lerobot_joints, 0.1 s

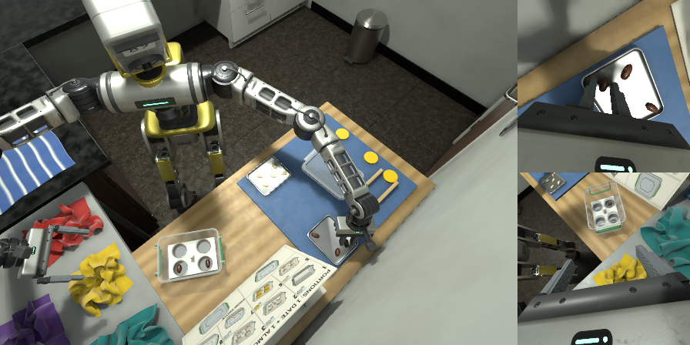R joints 104 54 -103 75 -39 77 -76, 511 -226 199, -1 71 -71, 100 1 0, 110. L joints 82 54 -92 37 -80 68 -28, 555 545 28, 24 -4 -97, -16 -99 0, 25. Torso joints 389. Base. Camera 725 230 960, -45 6 -89, 15 99 -1
{"right_j1.pos": 103.5, "right_j2.pos": 54.4, "right_j3.pos": -103.0, "right_j4.pos": 75.3, "right_j5.pos": -38.6, "right_j6.pos": 76.5, "right_j7.pos": -76.0, "right_grip.pos": 100, "left_j1.pos": 81.8, "left_j2.pos": 54.0, "left_j3.pos": -92.1, "left_j4.pos": 37.5, "left_j5.pos": -79.5, "left_j6.pos": 68.2, "left_j7.pos": -27.6, "left_grip.pos": 23, "t1.pos": 389.5, "forward.pos": 0.0, "left.pos": 0.0, "turn_left.pos": 0.0}

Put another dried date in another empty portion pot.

{"right_j1.pos": 103.5, "right_j2.pos": 54.4, "right_j3.pos": -103.0, "right_j4.pos": 75.3, "right_j5.pos": -38.6, "right_j6.pos": 76.6, "right_j7.pos": -76.0, "right_grip.pos": 100, "left_j1.pos": 81.8, "left_j2.pos": 54.0, "left_j3.pos": -92.1, "left_j4.pos": 37.5, "left_j5.pos": -79.6, "left_j6.pos": 68.2, "left_j7.pos": -27.5, "left_grip.pos": 20, "t1.pos": 389.5, "forward.pos": -0.1, "left.pos": 0.0, "turn_left.pos": 0.0}
